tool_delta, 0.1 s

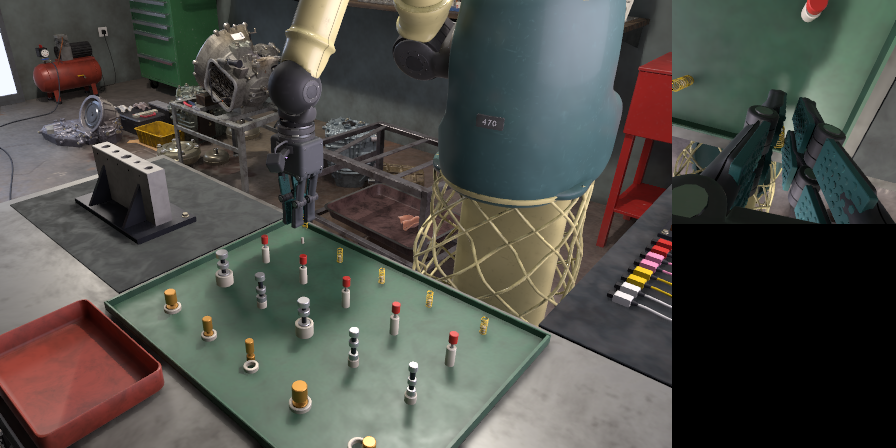R -66 458 889, 0 100 0, -74 0 68, 10. Camera 522, 0 48 88, 100 0 0

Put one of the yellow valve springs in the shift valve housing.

R499501480500500500498
